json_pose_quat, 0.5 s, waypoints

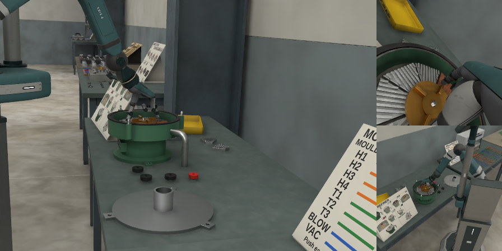R 208 524 148, -2 0 -100, 33 94 0, 71, tips 15 -12 123, 16 105 123, 7 43 74. Base. Camera 1331 -557 482, -63 75 -23, 76 65 4
{"arm": {"position": [0.208, 0.524, 0.148], "rotation": [0.011, -0.166, -0.986, 0.000], "gripper": 0.071, "thumb": [0.015, -0.012, 0.123], "index": [0.016, 0.105, 0.123], "middle": [0.007, 0.043, 0.074]}, "base": [0.000, 0.000, 0.000]}

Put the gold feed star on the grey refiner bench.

{"arm": {"position": [0.208, 0.523, 0.142], "rotation": [0.011, -0.166, -0.986, -0.001], "index": [0.015, 0.106, 0.123], "middle": [0.007, 0.044, 0.073]}}
